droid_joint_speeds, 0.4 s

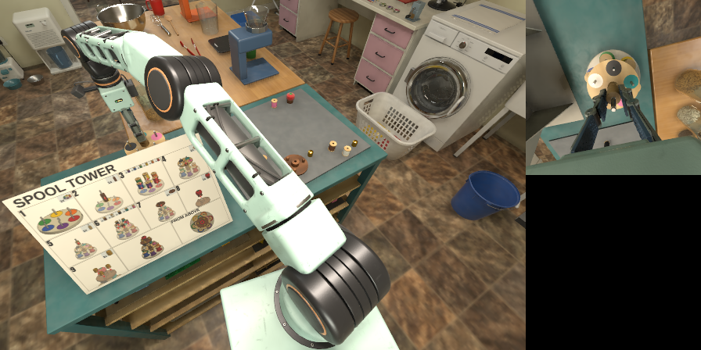R joints -20 65 24 38 -22 79 -69, 638 322 153, 0 1 -100, 97 24 0, 26. Torso joints 430. Base. Head -18 54. Camera -11 113 696, 56 -18 -81, -30 -95 0

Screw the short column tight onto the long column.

[-0.10, -0.05, -0.33, 0.03, 0.29, -0.05, 2.00, 0.89, 0.000, 0.000, 0.000, 0.000, 0.00, 0.00]
